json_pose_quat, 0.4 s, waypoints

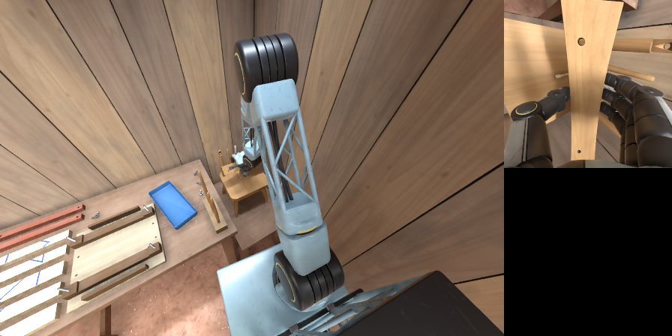R 725 -25 404, 64 9 -76, 76 9 65, 49, tips 0 -40 175, 30 32 178, 0 32 178, -30 32 178. Camera 14 174 1161, 63 -25 -73, -37 -93 0
{"arm": {"position": [0.725, -0.025, 0.404], "rotation": [0.226, 0.621, 0.704, 0.261], "gripper": 0.049, "thumb": [0.000, -0.040, 0.175], "index": [0.030, 0.032, 0.178], "middle": [0.000, 0.032, 0.178], "ring": [-0.030, 0.032, 0.178]}}

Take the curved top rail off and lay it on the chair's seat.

{"arm": {"position": [0.677, -0.031, 0.338], "rotation": [0.080, 0.657, 0.744, 0.090], "gripper": 0.034, "thumb": [0.000, -0.017, 0.169], "index": [0.030, 0.020, 0.175], "middle": [0.000, 0.019, 0.175], "ring": [-0.030, 0.021, 0.175]}}
